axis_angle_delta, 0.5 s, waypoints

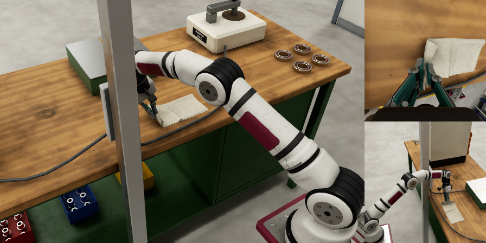R 433 -658 946, -31 -1 -95, -95 -5 31, 6. Camera 891 239 1775, -41 -63 -66, -85 53 3

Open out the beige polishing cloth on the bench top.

position: 0.5 0.0 -2.4; rotation: -0.07 -1.00 0.01 3.5; gripper: 0.6
